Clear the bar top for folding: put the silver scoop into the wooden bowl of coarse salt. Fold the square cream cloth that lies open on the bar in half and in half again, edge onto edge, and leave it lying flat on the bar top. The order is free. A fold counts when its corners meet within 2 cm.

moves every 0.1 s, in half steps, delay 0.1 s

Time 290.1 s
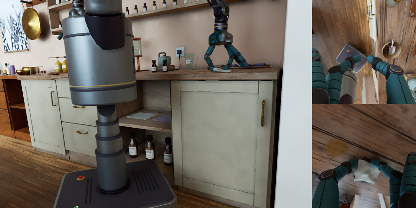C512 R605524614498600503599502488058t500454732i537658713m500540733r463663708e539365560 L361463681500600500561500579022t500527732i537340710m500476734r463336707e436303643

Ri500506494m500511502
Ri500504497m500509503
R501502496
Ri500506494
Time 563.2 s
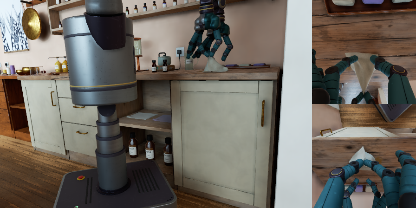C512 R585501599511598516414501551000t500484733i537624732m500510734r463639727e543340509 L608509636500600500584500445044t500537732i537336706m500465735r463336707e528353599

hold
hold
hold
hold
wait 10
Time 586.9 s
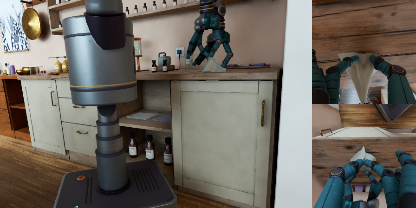C512 R585501599511598516414501551000t500484733i537624732m500510734r463639727e543340508 L607522629500600500581499441037t500534732i537335706m500468734r463336707e531359596

hold
hold
hold
hold
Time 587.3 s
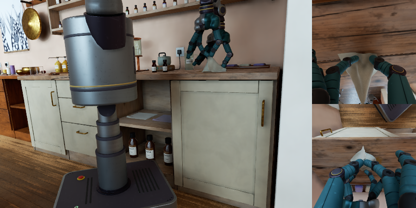C512 R585501599511598516414501551000t500484733i537624732m500510734r463639727e543340508 L607522629500600500581499441037t500534732i537335706m500468734r463336707e531359596

hold
hold
hold
hold
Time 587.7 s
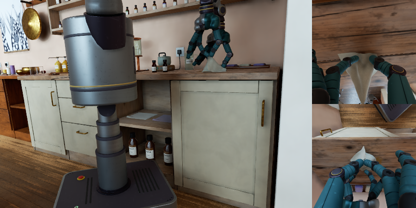C512 R585501599511598516414501551000t500484733i537624732m500510734r463639727e543340508 L607522629500600500581499441037t500534732i537335706m500468734r463336707e531359596

Lt500505500m500495500
Lt500511500m500490500
Lt500511500m500490500
Lt500507500
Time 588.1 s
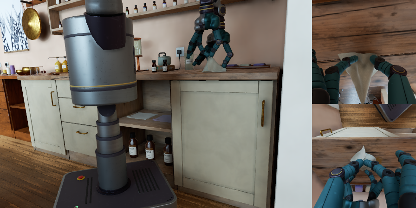C512 R585501599511598516414501551000t500484733i537624732m500510734r463639727e543340508 L607522629500600500581499441050t500540732i537335706m500462734r463336707e531359596

hold
hold
L496498501
L493498504
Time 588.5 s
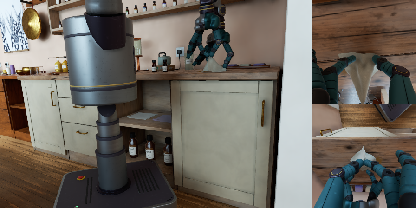C512 R585501599511598516414501551000t500484733i537624732m500510734r463639727e543340508 L607522629500600500581499441059t500545732i537335706m500458735r463336707e531359596

L491502504
L494504501
L496508499
L498506500
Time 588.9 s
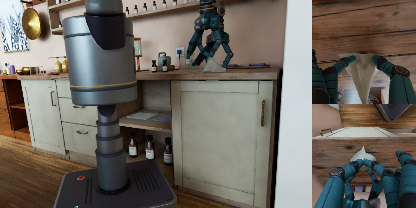C512 R585501599511598516414501551000t500484733i537624732m500510734r463639727e543340508 L606523629501600500581499441059t500545732i537335706m500457735r463336707e531359597

L498504500
hold
hold
hold
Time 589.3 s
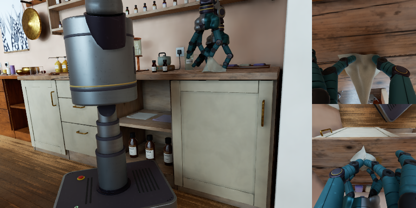C512 R585501599511598516414501551000t500484733i537624732m500510734r463639727e543340508 L606525630500600500581500441059t500545732i537335706m500458734r463336707e531360597

hold
hold
hold
hold
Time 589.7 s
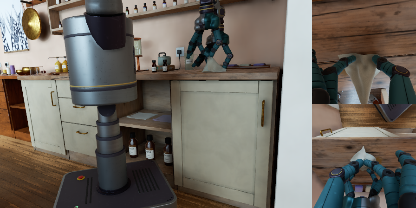C512 R585501599511598516414501551000t500484733i537624732m500510734r463639727e543340509 L606525630500600500581499441059t500545732i537335706m500458734r463336707e531360597

L498498498
L498502498
L498504500
L498506500
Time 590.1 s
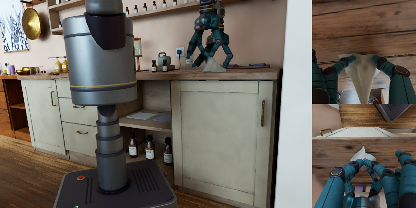C512 R585501599511598516414501551000t500484733i537624732m500510734r463639727e543340509 L606525629500600500581500441059t500545732i537335706m500458734r463336707e531360597

hold
hold
Lt500501500
Lm500499501
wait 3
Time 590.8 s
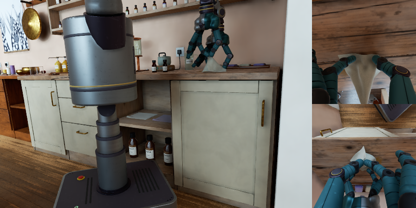C512 R585501599511598516414501551000t500484733i537624732m500510734r463639727e543340509 L606525630500600500581500441060t500545732i537335706m500458734r463336707e531360597

hold
Lm500499502
hold
hold
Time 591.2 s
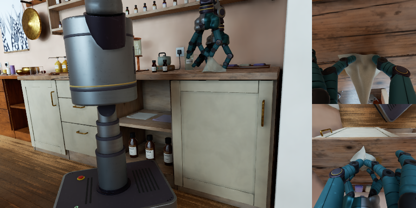C512 R585501599511598516414501551000t500484733i537624732m500510734r463639727e543340509 L606525630500600500581500441059t500545732i537335706m500458734r463336707e531360597

hold
hold
Lm500498501
hold
Lt500501501
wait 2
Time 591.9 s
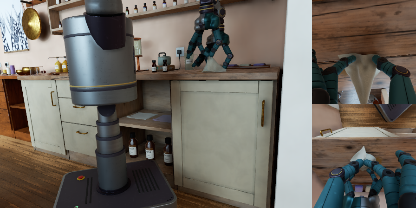C512 R585501599511598517414501551000t500484733i537624732m500510734r463639727e543340509 L606525630500600500581500441059t500545732i537335706m500458735r463336707e531360597

Lm500498501
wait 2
Lm500497501
hold
Lt500501500
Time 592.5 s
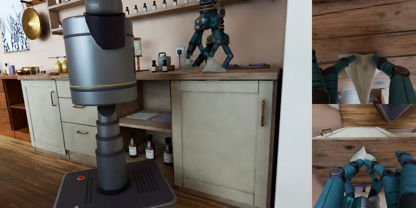C512 R585501599511598517414501551000t500484733i537624732m500510734r463639727e543340509 L606525630500600500581500441059t500545732i537335706m500458735r463336707e531360597

hold
hold
hold
hold
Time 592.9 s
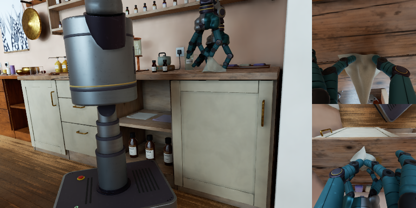C512 R585501599511598516414501551000t500484733i537624732m500510734r463639727e543340509 L606525629500600500581500441060t500545732i537335706m500457734r463336707e531360597

hold
hold
hold
hold
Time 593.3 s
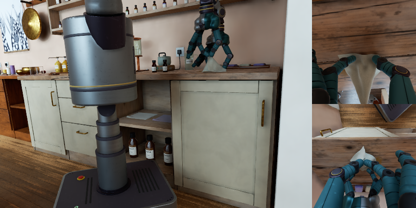C512 R585501599511598517414501551000t500484733i537624732m500510734r463639727e543340509 L606525629500600500581500441060t500545732i537335706m500457734r463336707e531360597

hold
Lt500502500
hold
hold
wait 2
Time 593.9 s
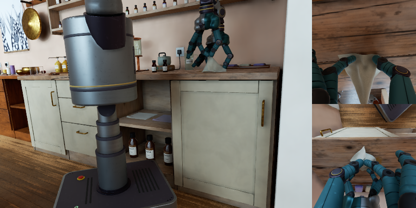C512 R585501599511598517414501551000t500484733i537624732m500510734r463639727e543340509 L606525630500600500581500441060t500546732i537335706m500457734r463336707e531360597

Lm500497502
hold
hold
hold
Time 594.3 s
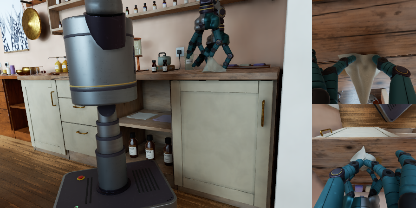C512 R585501599511598517414501551000t500484733i537624732m500510734r463639727e543340509 L606525630500600500581500441060t500546732i537335706m500458735r463336707e531360597

L498506498t500500501m500496501
hold
hold
hold
L496506501
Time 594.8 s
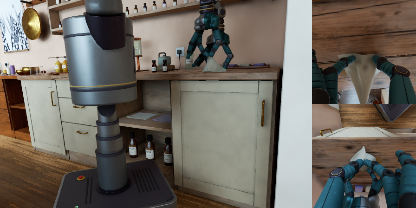C512 R585501599511598517414501551000t500484733i537624732m500510734r463639727e543340508 L606525629500600500581500441060t500545732i537335706m500457735r463336707e531360597

Lt500501500
hold
hold
Lm500498501
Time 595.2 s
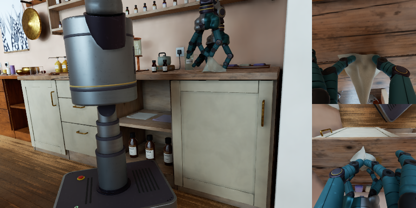C512 R585501599511598517414501551000t500484733i537624732m500510734r463639727e543340509 L606525629500600500581500441060t500545732i537335706m500457735r463336707e531360597

hold
hold
hold
hold
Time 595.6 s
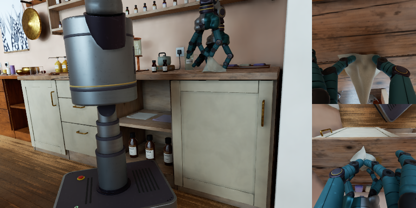C512 R585501599511598517414501551000t500484733i537624732m500510734r463639727e543340509 L606525629500600500581500441060t500546732i537335706m500457734r463336707e531360597

hold
hold
hold
hold
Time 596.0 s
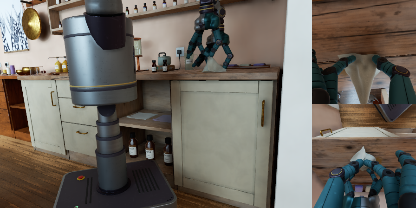C512 R585501599511598517414501551000t500484733i537624732m500510734r463639727e543340509 L606525629500600500581500441060t500546732i537335706m500457734r463336707e531360597

hold
hold
hold
Lt500500499
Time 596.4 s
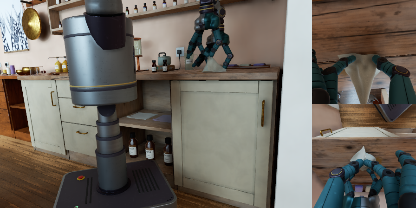C512 R585501599511598517414501551000t500484733i537624732m500510734r463639727e543340509 L606525629500600500581500441060t500546732i537335706m500457734r463336707e531360597

hold
hold
hold
Lm500498502
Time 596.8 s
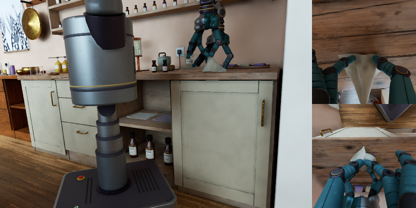C512 R585501599511598517414501551000t500484733i537624732m500510734r463639727e543340509 L606525629500600500581500441060t500546731i537335706m500457734r463336707e532361597

Lt500501501
Lt500498500i500503502m500504500r500501501
Lt500494499i500510508m500510498r500506505
Lt500490498i500510508m500515496r500510509
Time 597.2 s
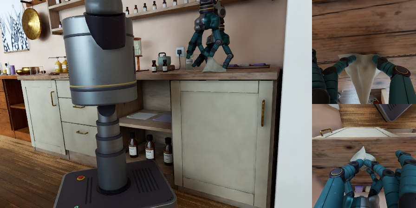C512 R585501599511598517414501551000t500484733i537624732m500510734r463639727e543340509 L606525630500600500581500441055t500544731i537340709m500461734r463338708e532361597

Lt500482496i500510508m500527492r500510508
Lt500473492i500510507m500536486r500510508
Lt500474492i500510507m500532487r500510508
Lt500479494i500511507m500522492r500511507
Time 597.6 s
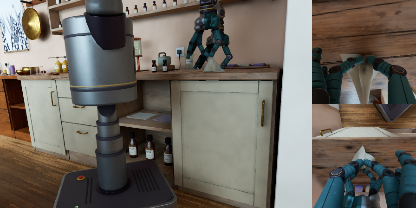C512 R585501599510598516414501551000t500484733i537624732m500510734r463639727e543340508 L606526630501600500581499441002t500523726i537351718m500493723r463349718e531360597

L498498498t500484496i500511507m500515496r500509506
L498502498t500483495i500511506m500517495r500507504
Lt500482494i500511506m500519493r500509505
Lt500481493i500511506m500520492
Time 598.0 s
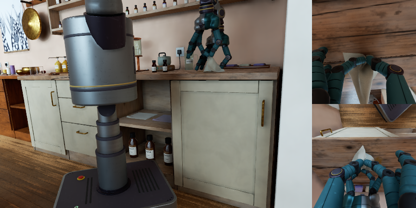C512 R585501599511598517414501551000t500484733i537624732m500510734r463639727e543339509 L606526630501600500581499441000t500520728i537366727m500494725r463362726e531360598

L498506498t500480492i500509505m500521491r500507504
Lt500479492i500506503r500506503
Lm500522490r500505502
Lm500523490
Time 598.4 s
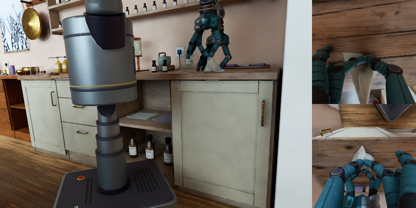C512 R585501599511598516414501551000t500484733i537624732m500510734r463639727e543340509 L606526629501600499581499441000t500520729i537375732m500494726r463370730e531360598

L496506499t500479491r500504501
Lm500524489r500504502
Lt500478491m500525489
Lt500478490
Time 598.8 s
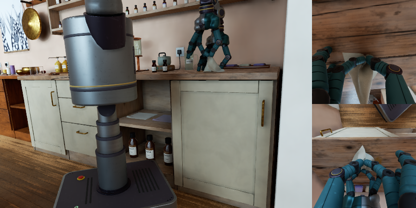C512 R585501599511598516414501551000t500484733i537624732m500510734r463639727e543340509 L606526629501600499581499441000t500519729i537375732m500494727r463375732e531360598

Lr500501500
Lt500477490
Lm500525488
hold
L496506499
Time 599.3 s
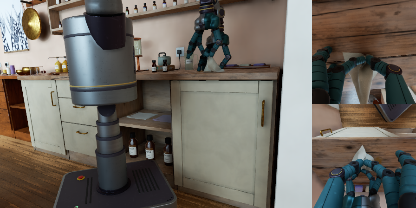C512 R585501599511598516414501551000t500484733i537624732m500510734r463639727e543340509 L606526629501600499581499441000t500519730i537375732m500494727r463376732e531360598

Lm500526488
hold
hold
Lt500476489
L496506499
